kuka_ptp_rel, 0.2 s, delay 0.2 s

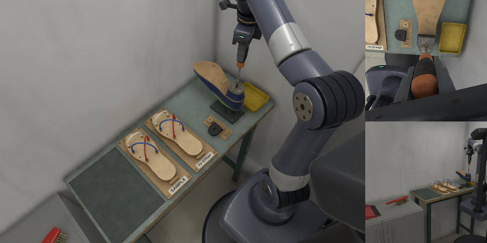R joints 29 11 64 0 105 -48, 388 -179 332, 1 0 -100, 33 -94 0, 29. Torso joints 427. Base. Camera 56 363 884, 43 -35 -83, -70 -71 -7

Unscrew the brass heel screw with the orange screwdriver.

PTP_REL {A1 -0.26, A2 -0.19, A3 0.32, A4 -0.37, A5 -0.26, A6 18.66}
GRIP(0.0)
